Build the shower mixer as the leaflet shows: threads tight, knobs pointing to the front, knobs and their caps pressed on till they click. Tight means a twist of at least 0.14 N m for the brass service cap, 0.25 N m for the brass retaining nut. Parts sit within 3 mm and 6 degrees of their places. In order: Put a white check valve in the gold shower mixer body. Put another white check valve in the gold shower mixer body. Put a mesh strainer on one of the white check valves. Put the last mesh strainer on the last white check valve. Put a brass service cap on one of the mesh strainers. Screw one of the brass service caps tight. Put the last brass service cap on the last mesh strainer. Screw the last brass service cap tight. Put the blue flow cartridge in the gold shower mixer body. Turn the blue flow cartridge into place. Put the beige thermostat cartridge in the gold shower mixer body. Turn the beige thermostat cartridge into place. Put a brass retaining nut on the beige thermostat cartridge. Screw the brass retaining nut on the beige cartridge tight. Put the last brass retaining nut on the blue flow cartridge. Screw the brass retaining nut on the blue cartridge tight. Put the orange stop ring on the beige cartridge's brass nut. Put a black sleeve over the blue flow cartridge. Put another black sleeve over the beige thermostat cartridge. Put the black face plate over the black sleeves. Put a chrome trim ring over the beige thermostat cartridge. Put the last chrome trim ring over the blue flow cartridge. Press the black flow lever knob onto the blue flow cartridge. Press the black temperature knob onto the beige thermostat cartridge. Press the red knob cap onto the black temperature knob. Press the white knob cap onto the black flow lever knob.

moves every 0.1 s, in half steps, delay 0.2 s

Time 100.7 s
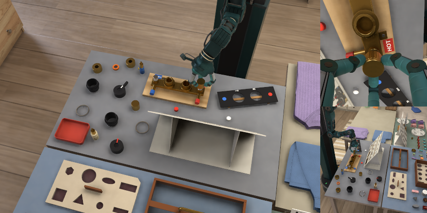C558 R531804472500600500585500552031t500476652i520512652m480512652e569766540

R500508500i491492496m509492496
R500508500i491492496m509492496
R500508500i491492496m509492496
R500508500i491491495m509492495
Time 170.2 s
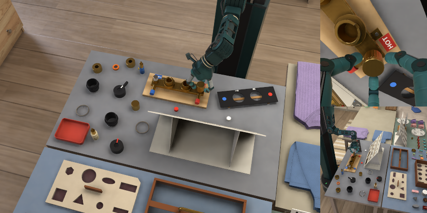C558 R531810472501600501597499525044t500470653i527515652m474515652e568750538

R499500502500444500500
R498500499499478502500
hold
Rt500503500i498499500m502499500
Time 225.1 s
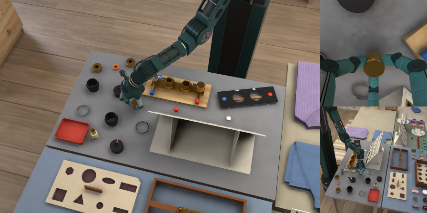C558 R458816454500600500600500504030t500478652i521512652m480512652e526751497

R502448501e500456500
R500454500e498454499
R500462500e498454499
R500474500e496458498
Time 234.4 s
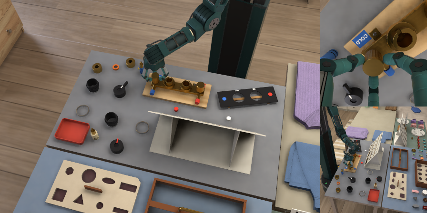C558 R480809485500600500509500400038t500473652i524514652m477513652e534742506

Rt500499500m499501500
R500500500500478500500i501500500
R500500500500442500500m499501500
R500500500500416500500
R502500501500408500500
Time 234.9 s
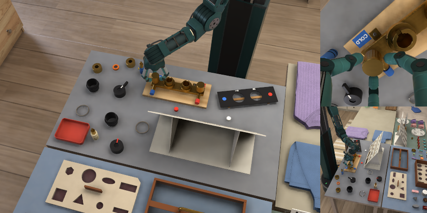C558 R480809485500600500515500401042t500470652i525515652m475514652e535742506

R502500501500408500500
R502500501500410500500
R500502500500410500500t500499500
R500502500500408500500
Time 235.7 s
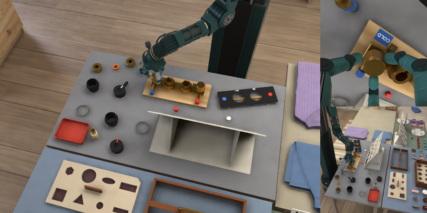C558 R480810485501600501599499486044t500470652i526515652m474515652e551749519

R500502500500492500500
R500502500
Rt500504500i497498500m503498500
hold
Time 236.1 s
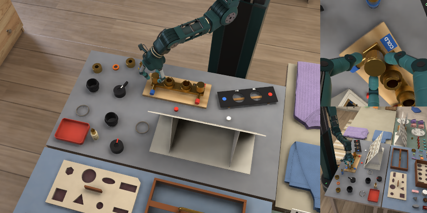C558 R480809485500600500599500517044t500469652i526515652m474515652e554750522

Rt500504500m503498500
Rt500504500i497498500m504498500
Rt500504500i497498500
Rt500504500i499500500m503498500
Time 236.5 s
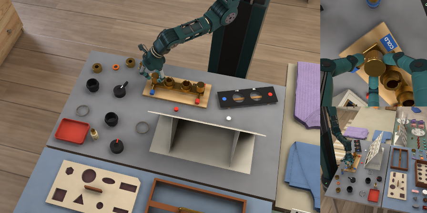C558 R480810485500600501599500517037t500473652i523514652m477513652e554750522

Rt500504500i501501500m499500500
Rt500502499i497498499m503498499
Rt500506497i490494496m509495496
Rt500508496i486492494m512493494
R502500501500512500500m511494495
R502500501500532500500i488493495
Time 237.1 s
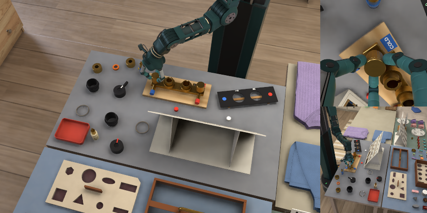C558 R480810485500600501599500517032t500478652i522513652m479512652e554750522

R500500500500546500500
R500500500500550500500
R501500498500550500500t500508497m511494495
R501498498500550500500t500507497
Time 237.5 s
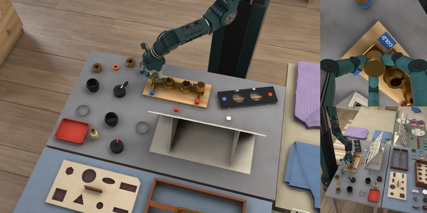C558 R480810485500600500600500498030t500478652i521512652m480512652e553749521

R501498498500552500500t500508497i488493495
R501500498500552500500t500509496i486492494m513493494
R501500498500550500500t500511495i485491493m514492493
R501500498500550500500i484491492m515492493
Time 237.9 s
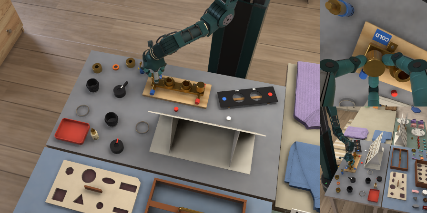C558 R480810485500600500592500462030t500478652i521512652m480511652e549749517

R501500498500550500500
R502500496501550498500
R502500496501550498500
R501498498500550500500
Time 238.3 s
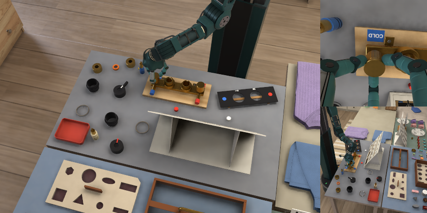C558 R480810485500600500573500432030t500478651i521512652m480511651e545747513

R502498496500550500500
R502500496498550499500
R502500496498550499500
R502500496498550499500
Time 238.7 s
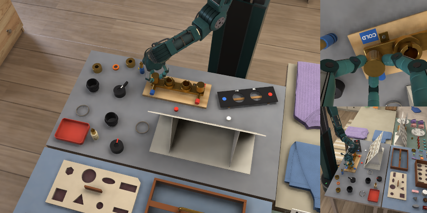C558 R480810485499600501544501410030t500478652i521512652m480511651e540745509

R500500496501538498500
R500498496501518498500
hold
R502500496498500499500
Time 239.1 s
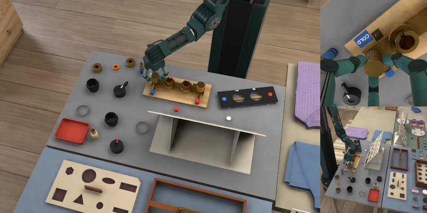C558 R480810485500600501512501401030t500478652i521512652m481511651e534742506

R500500500500500500500
hold
hold
hold
hold
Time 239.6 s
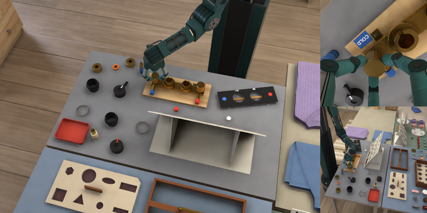C558 R480810485500600502510502400029t500478651i521512652m480511651e534742506

Rt500506498i491495497m508495497
Rt500501500i499499500m501500500
Rt500499500i501500500m499500500
R501500498t500498500i501501500m499501500
Rt500498499i501501499m499501499
Rt500498500i502501500m498501500
Rt500497500i503502500m497502500
Rt500498500i502501500
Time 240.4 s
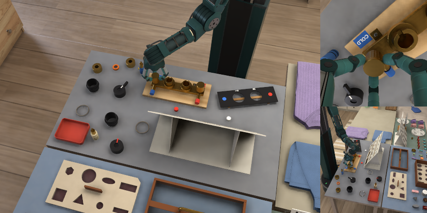C558 R480810485500600501510501400035t500475652i523513652m478512652e534742506

Rt500497500
Rm498501500
R500500500498484499500t500498501i501500501
R501500498498450499500
R501500498498420499500
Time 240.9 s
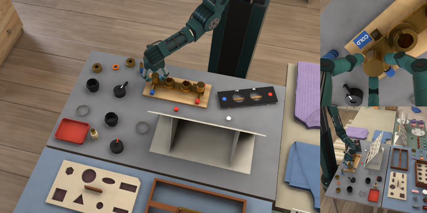C558 R480810485500600501510501400041t500471652i525514652m476514652e534742506

R501500498500410500500t500499500
R502498501499408502500
R502500501499408502500
R501500503500408500500m499500501
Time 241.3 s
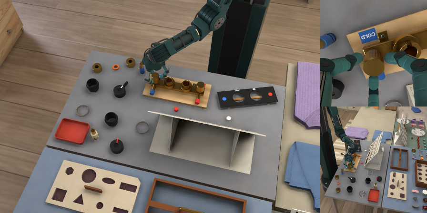C558 R480810485501600500554500416043t500470653i526515653m475515652e541745510

R500500500500410500500
R500500500500410500500
R499500502499410502500
R499500502499426502500
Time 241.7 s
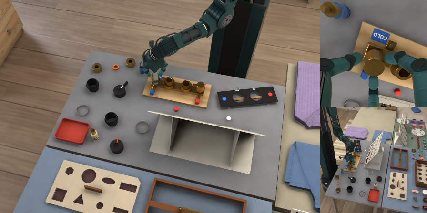C558 R480810485501600501594499467044t500470652i526515653m474515653e549749518

R499500502499460502500
hold
hold
Rt500505500i495497500m505497500
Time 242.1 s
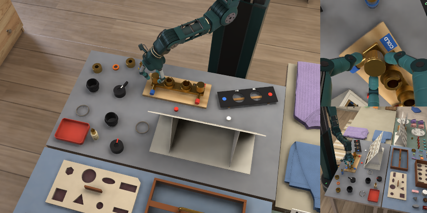C558 R480810485500600501599500516044t500470652i526515653m474515653e553750522

hold
Rt500505500i495497500m505497500
Rt500505500i499500500m505497500
Rt500505500i500500499m505497499
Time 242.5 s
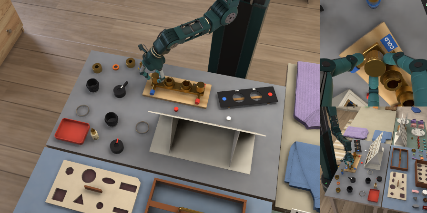C558 R480810485500600500599500516037t500473652i523513653m477513653e554750522

Rt500505500m501499499
Rt500502499i494497498m505497498
Rt500506497i487493495m511494495
Rt500510495i482490493m517491492
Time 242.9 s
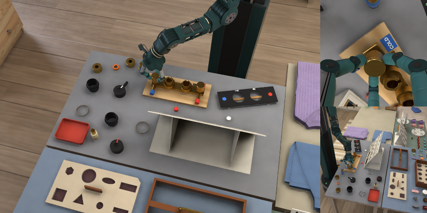C558 R480810485500600500599500516033t500477653i523513653m479512653e554750522

Rt500509496i487492494m514493494
R500500500500508500500i487493495
R500500500500526500500m513493494
R500500500500544500500
R500500500500550500500
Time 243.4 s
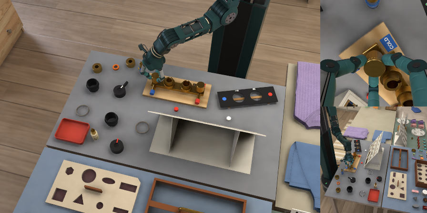C558 R480810485500600500599500514030t500478652i521512652m480512653e554750522

R500500500500550500500
R501498498500550500500
R501498498500552500500
R501500498500552500500i486493494m514493494
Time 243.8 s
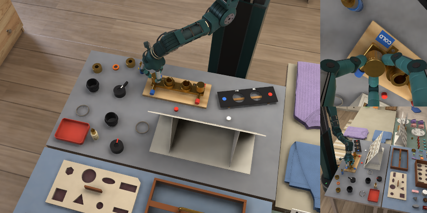C558 R480810485500600500598500482030t500478652i521512653m480512653e551749519

R501500498500550500500t500510496i485492493m515492493
R501500498500550500500t500512495i483491492m517491492
R502500496501550498500i482490491m518490491
R502498496501550498500m518490491
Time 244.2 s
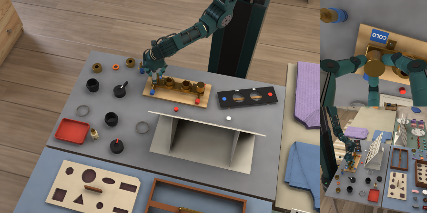C558 R480810485500600500585500447030t500478652i521512653m480511653e547748516

R501498498500550500500m517491491
R501500498500550500500
R502498496500550500500
R502498496498550499500
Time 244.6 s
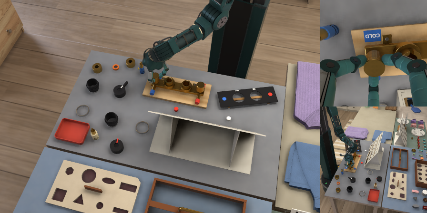C558 R480810485500600500561500421029t500478652i521512652m481511653e542746511

R500498496498550499500
R500498496498550499500
R500498496500542500500
hold
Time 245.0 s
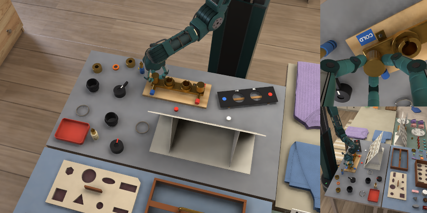C558 R480810485500600500529500404029t500478652i521512652m481511652e537744508

R500498496499506497500
hold
R500498496498500499500
hold
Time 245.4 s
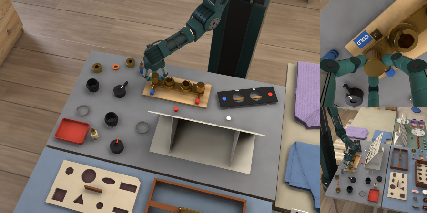C558 R480810485500600501510501400029t500478652i521512652m481511652e534742506

hold
Rt500507497i491495496m510495496
Rt500501500i499499500m501499500
Rt500499500i501500500m499500500
Rt500499500i501501500m499501500
Rt500498499i502501499m498501499
Rt500498499m498501499
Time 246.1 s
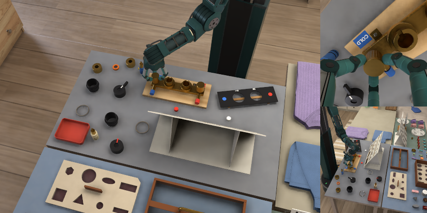C558 R480810485500600501509501400032t500476653i522513653m479512653e534742506

Rt500495499i504502500m495503500
hold
hold
hold
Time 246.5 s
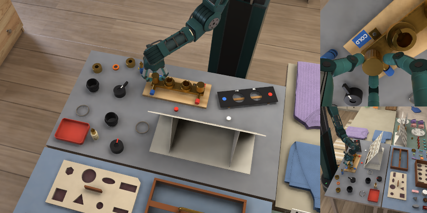C558 R480810485500600500510500400038t500472652i524514652m477513652e534742506

R502500501500484500500
R502500501500450500500t500500501
R502500501500420500500
R502500501500410500500
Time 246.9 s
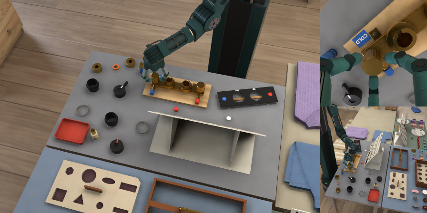C558 R480809485500600500514500401044t500469652i526515652m474515653e534742506

R502500501500408500500
R500500500499408502500
R499500502499408502500
R499500502500410500500
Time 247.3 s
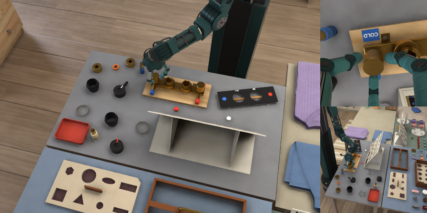C558 R480809485501600500568500426044t500469653i526515652m474515653e543746512

R500500500500410500500
R500502500499410502500
R499500502499426502500
R499500502499460502500
